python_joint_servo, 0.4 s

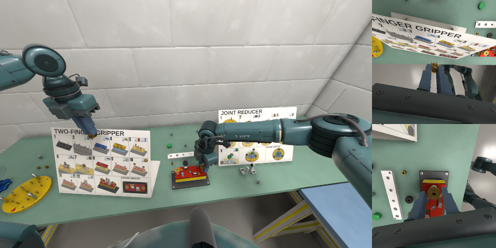R joints 86 19 -107 91 -94 71 -43, 448 -42 99, 0 0 -100, -89 -45 0, 33. L joints 120 72 -105 111 103 -99 39, 393 349 329, 0 0 -100, -1 -100 0, 12. Torso joints 456. Base. Head 5 38. Camera 115 8 597, 78 7 -62, 9 -100 0
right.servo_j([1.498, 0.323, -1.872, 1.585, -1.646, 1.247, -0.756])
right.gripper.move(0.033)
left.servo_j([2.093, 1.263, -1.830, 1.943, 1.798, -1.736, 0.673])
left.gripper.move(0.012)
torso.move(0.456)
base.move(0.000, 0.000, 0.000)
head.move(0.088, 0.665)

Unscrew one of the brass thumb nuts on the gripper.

right.servo_j([1.487, 0.325, -1.858, 1.584, -1.658, 1.257, 0.229])
left.servo_j([2.094, 1.262, -1.830, 1.943, 1.798, -1.737, 0.673])
left.gripper.move(0.000)
